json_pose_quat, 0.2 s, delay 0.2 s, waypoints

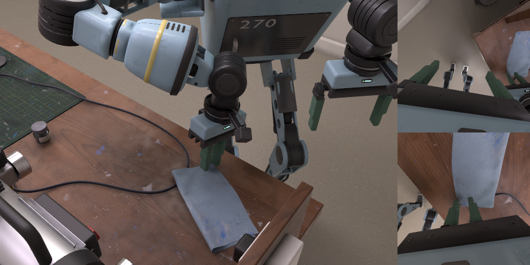R 450 -217 788, 10 -15 -98, 54 -82 18, 22. L 498 26 923, 0 0 -100, 0 -100 0, 110. Camera 1017 -307 1406, -73 8 -68, 11 99 0
{"right": {"position": [0.450, -0.217, 0.788], "rotation": [0.085, 0.955, 0.284, 0.027], "gripper": 0.022}, "left": {"position": [0.498, 0.026, 0.923], "rotation": [0.000, 1.000, 0.001, 0.000], "gripper": 0.110}}

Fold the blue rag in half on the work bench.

{"right": {"position": [0.450, -0.217, 0.792], "rotation": [0.085, 0.955, 0.283, 0.026]}, "left": {"position": [0.498, 0.027, 0.922]}}
